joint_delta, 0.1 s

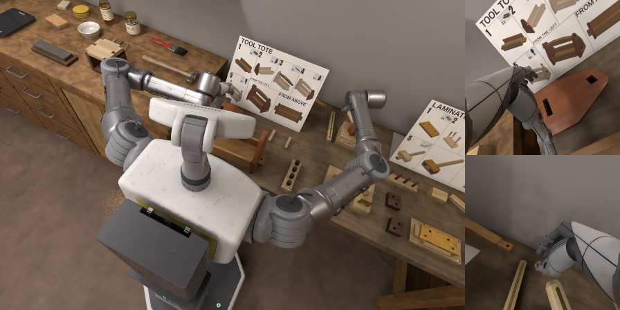R joints 65 46 -53 58 67 -51 30, 881 -342 931, 6 21 -98, 100 -4 5, 14, tips 16 35 134, 25 65 135, 6 66 135, -12 66 131. L joints 58 60 -67 134 38 -85 86, 581 173 935, 0 0 -100, -100 0 0, 104, tips 6 33 119, 25 -135 119, 7 -135 120, -12 -135 116. Torso joints 689. Base. Camera -186 -150 1815, 52 16 -84, 43 -90 10

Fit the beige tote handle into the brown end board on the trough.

R504478505518496485526501t500500500i500500500m500500500r500500500 L499500500500500501501500t500500500i500500500m500500500r500501501 B500500500
